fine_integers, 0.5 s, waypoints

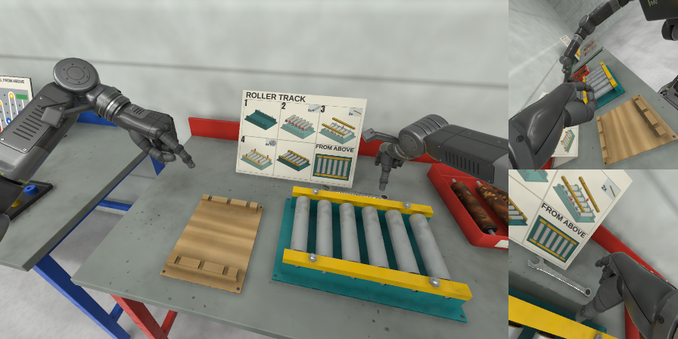R 714 -235 110, 0 0 -100, 100 -7 0, 70, tips 15 -12 123, 16 105 124, 6 42 76, -10 40 64, -21 39 59. L 474 290 254, 0 -26 -97, 0 97 -26, 0, tips 32 -78 95, 28 -109 121, 5 -40 64, -10 -38 59, -22 -37 55. Base. Camera 107 19 569, 76 16 -63, 20 -98 -1
71429,-23464,10984,-22905,-21461,-30,7036,1512,-1158,12321,1565,10511,12395,620,4245,7589,-995,4032,6406,-2105,3887,5893,47398,28973,25426,43,-31135,4136,0,3243,-7815,9470,2843,-10944,12139,539,-4033,6393,-986,-3782,5889,-2195,-3721,5472,0,0,0

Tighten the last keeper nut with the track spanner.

72485,-22928,9975,-22907,-21460,-29,4922,1538,459,12284,1520,9065,12329,604,4301,7482,-998,4040,6539,-2063,3902,5911,47388,28964,25432,44,-31135,4130,0,3229,-7801,9432,2827,-10904,12153,541,-4031,6402,-974,-3716,5839,-2149,-3733,5499,-5,-1,0
